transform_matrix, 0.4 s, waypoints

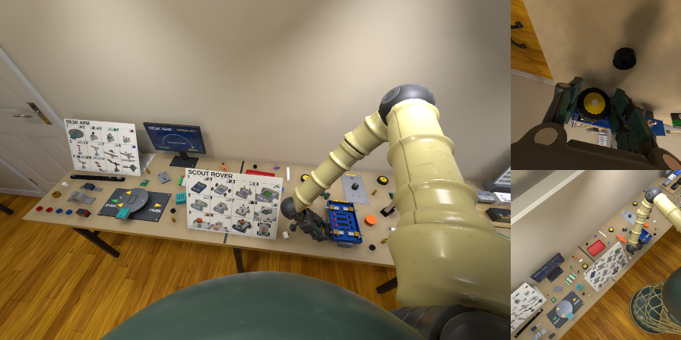R 481 -379 814, -19 -65 -74, 96 -28 0, 54. Base. Camera 128 -15 1674, 66 -12 -74, -18 -98 0
matrix: 0.208 0.960 -0.188 0.481 0.709 -0.280 -0.647 -0.379 -0.674 0.002 -0.739 0.814; gripper: 0.054
base: 0.000 0.000 0.000

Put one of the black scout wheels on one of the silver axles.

matrix: 0.208 0.960 -0.188 0.479 0.709 -0.280 -0.647 -0.390 -0.674 0.001 -0.739 0.814; gripper: 0.045
